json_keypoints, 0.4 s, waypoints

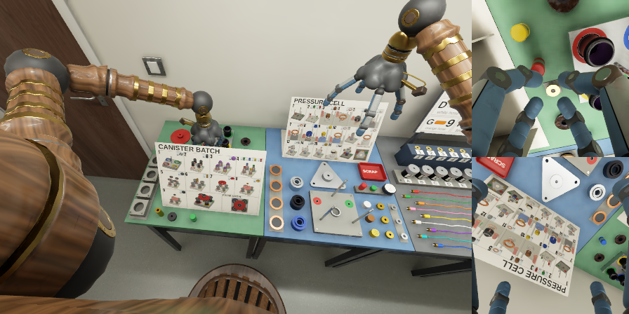R 749 -214 1237, 0 0 -100, 0 100 0, 195, tips 0 -110 179, 109 0 179, 0 109 179, -109 0 179. L 620 320 952, 3 1 -100, 75 67 3, 36, tips 0 28 179, 27 0 179, 0 -28 179, -28 0 179. Base. Camera 106 23 1720, 54 18 -82, 31 -95 0
{"right": {"points": [749.6, -214.0, 1356.6, 749.5, -321.8, 1236.6, 749.4, -106.4, 1236.6], "thumb": [0.0, -109.6, 178.9], "index": [109.4, -0.1, 179.0], "middle": [0.0, 109.4, 179.0], "ring": [-109.4, 0.0, 179.0]}, "left": {"points": [616.5, 317.8, 1072.1, 641.0, 338.3, 953.0, 599.1, 301.0, 951.2], "thumb": [0.0, 27.6, 178.8], "index": [27.4, -0.1, 179.2], "middle": [0.4, -28.1, 178.9], "ring": [-27.8, 0.0, 179.0]}, "base": [0.0, 0.0, 0.000]}

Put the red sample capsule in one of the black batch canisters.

{"right": {"points": [750.9, -214.1, 1355.8, 750.6, -321.9, 1235.9, 750.5, -106.5, 1235.6], "index": [109.3, -0.1, 179.0], "middle": [0.0, 109.3, 179.0], "ring": [-109.3, -0.1, 179.0]}, "left": {"points": [598.9, 327.6, 1028.8, 619.8, 346.8, 908.9, 579.2, 307.9, 908.7], "index": [28.3, -0.1, 179.2], "middle": [0.4, -28.0, 178.9], "ring": [-27.9, 0.0, 179.0]}, "base": [-0.1, 0.1, 0.000]}
